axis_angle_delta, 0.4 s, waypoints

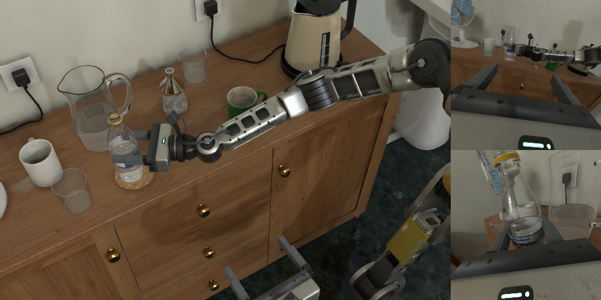R 614 -566 108, 85 -52 0, -52 -85 0, 59. L 497 -148 138, 3 -100 0, -100 -3 0, 110. Camera 737 229 1008, -28 -57 -77, -87 49 -4

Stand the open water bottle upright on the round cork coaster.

right position: 0.0 0.0 -0.2; rotation: 0.21 -0.98 -0.01 0.1; gripper: 10.1
left position: 0.0 -0.1 0.0; rotation: 0.05 -0.74 0.67 0.1
